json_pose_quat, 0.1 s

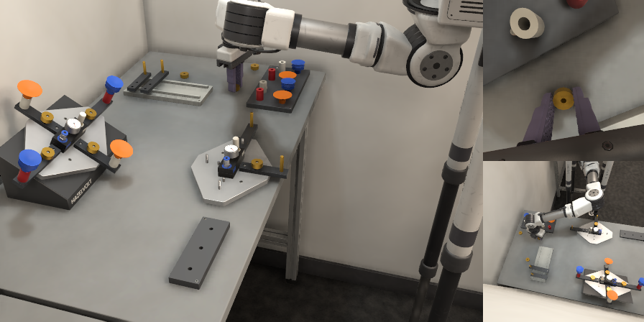R 725 -257 877, -1 0 -100, 24 97 0, 25. Base. Camera 289 1085 1573, 25 -79 -56, -96 -29 -1
{"arm": {"position": [0.725, -0.257, 0.877], "rotation": [0.003, -0.123, -0.992, 0.001], "gripper": 0.025}, "base": [0.000, 0.000, 0.000]}

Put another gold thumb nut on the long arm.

{"arm": {"position": [0.724, -0.254, 0.887], "rotation": [0.003, -0.114, -0.993, 0.001], "gripper": 0.000}}
